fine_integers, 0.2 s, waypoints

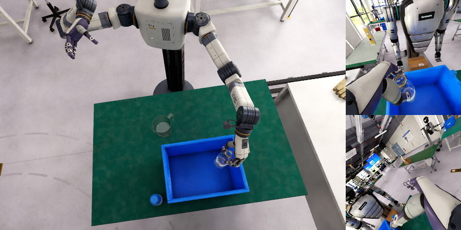R 491 -226 671, 71 66 -24, 67 -74 -4, 96, tips 15 -12 123, 21 106 124, 4 106 125, -13 107 122, -28 104 102. L 769 463 419, 23 -40 -89, -87 -50 0, 36, tips 14 -19 125, 21 -68 125, 4 -73 125, -13 -66 122, -28 -66 109. Camera 992 323 1350, -37 -14 -92, -22 97 -6
49113,-22598,67077,-20280,-7509,-15582,9600,1495,-1194,12310,2112,10564,12424,394,10624,12531,-1255,10667,12163,-2814,10435,10223,76942,46271,41895,24584,-14202,6020,3638,1427,-1885,12451,2128,-6782,12535,428,-7265,12517,-1251,-6647,12163,-2770,-6648,10912

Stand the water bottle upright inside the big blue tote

46679,-27734,67127,-20941,-6601,-16131,9600,1493,-1193,12310,2112,10562,12425,393,10622,12532,-1256,10666,12164,-2815,10434,10224,81262,37998,41996,23719,-15315,5849,2121,1549,-4919,11637,2034,-5045,11965,389,-6386,12217,-1241,-6253,12057,-2763,-6634,10909
